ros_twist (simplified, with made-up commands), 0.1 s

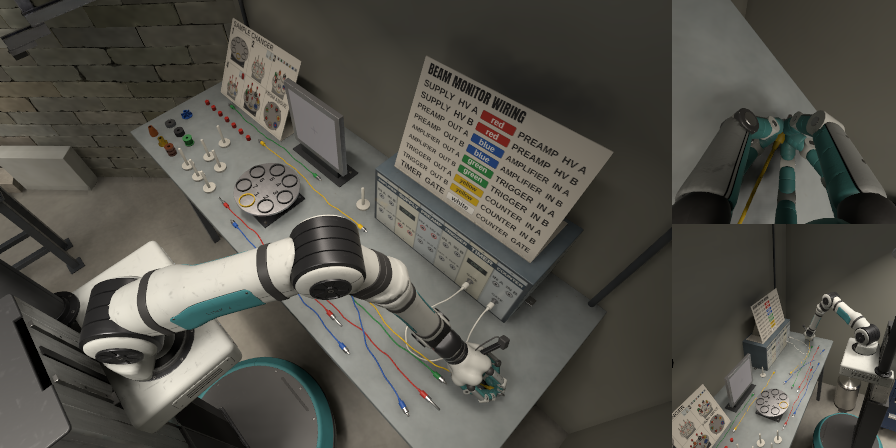R 555 -477 38, 23 -68 -69, -97 -11 -22, 9, tips 0 -12 144, 10 -4 143, 5 8 143, -5 15 145, -12 -8 145. Base. Camera 186 -435 1064, 34 46 -82, 74 -67 -7

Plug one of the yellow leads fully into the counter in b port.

twist: {linear: {x: 0.002, y: -0.004, z: 0.105}, angular: {x: 0.00, y: 0.00, z: 0.00}}
gripper: {position: 0.000}
thumb: {thumb_x: 0.000, thumb_y: 0.000, thumb_z: 0.000}
index: {index_x: 0.000, index_y: 0.000, index_z: 0.000}
middle: {middle_x: 0.000, middle_y: 0.000, middle_z: 0.000}
ring: {ring_x: 0.000, ring_y: 0.000, ring_z: 0.000}
little: {little_x: 0.000, little_y: 0.000, little_z: 0.000}
cmd_vel: {linear: {x: 0.000, y: 0.000}, angular: {z: 0.00}}
